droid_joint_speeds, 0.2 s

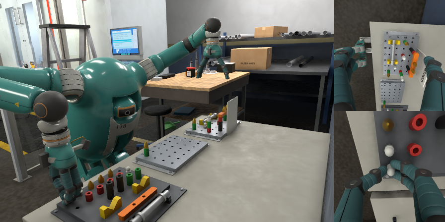R joints 137 115 -122 112 98 -78 20, 388 -481 29, -1 -1 -100, 100 0 -1, 5, tips 0 -12 145, 12 10 147, -12 11 147. L joints 137 97 -86 109 -63 104 43, 417 333 226, 0 0 -100, 100 -1 0, 126, tips 0 75 145, 12 -74 147, -12 -74 147. Torso joints 407. Base. Camera 908 -757 390, -56 78 -27, 82 57 -4

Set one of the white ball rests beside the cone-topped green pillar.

[0.02, 0.02, 0.05, 0.00, 0.02, -0.07, 0.00, 1.00, 0.000, 0.000, 0.000, 0.000, 0.000, 0.000, 0.000, 0.000, 0.000, 0.00, 0.00, 0.00, 0.00, 0.00, 0.00, 0.00, 0.00, 0.000, 0.000, 0.000, 0.000, 0.000, 0.000, 0.000, 0.000, 0.000, 0.000, 0.000, 0.000, 0.00]
